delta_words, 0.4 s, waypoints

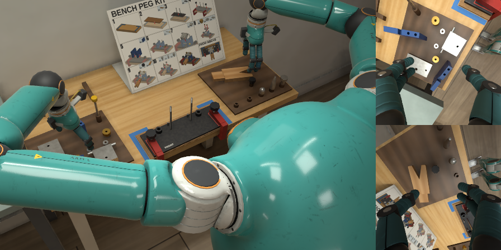R 238 793 997, 1 100 0, 17 0 -98, 76, tips 0 -47 146, 12 46 147, -12 46 147. L -291 787 638, 3 98 20, 80 10 -59, 95, tips 0 57 145, 12 -55 146, -12 -55 147. Base. Camera 934, 2 75 66, 100 -3 0

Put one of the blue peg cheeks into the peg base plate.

R right 0 close 1t500500500i500500500 L left 14 up 22 near 34 tipnear 9 cw 26 tipleft 5 open 1t500501500i500499500m500500500 B500500500
